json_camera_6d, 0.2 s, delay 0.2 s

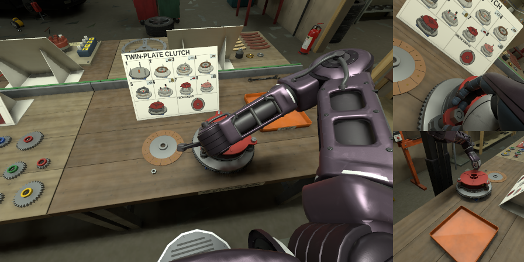R 23 52 557, -2 62 78, -2 -78 62, 29, tips 13 19 104, 20 60 105, 5 60 105, -8 33 56, -18 33 50. Base. Head -13 52. Camera 1446, 0 -62 -79
{"arm": {"position": [0.023, 0.052, 0.557], "rotation": [-1.000, 0.000, -0.026, -0.016, -0.782, 0.623], "gripper": 0.029, "thumb": [0.013, 0.019, 0.104], "index": [0.020, 0.060, 0.105], "middle": [0.005, 0.060, 0.105], "ring": [-0.008, 0.033, 0.056], "little": [-0.018, 0.033, 0.050]}, "base": [0.000, 0.000, 0.000], "head": [-0.231, 0.907]}

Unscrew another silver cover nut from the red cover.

{"arm": {"position": [0.028, 0.048, 0.558], "rotation": [-0.993, -0.094, 0.075, 0.120, -0.782, 0.612], "gripper": 0.029, "thumb": [0.013, 0.019, 0.104], "index": [0.020, 0.060, 0.105], "middle": [0.005, 0.060, 0.105], "ring": [-0.008, 0.033, 0.056], "little": [-0.018, 0.033, 0.049]}, "base": [0.000, 0.000, 0.000], "head": [-0.231, 0.907]}
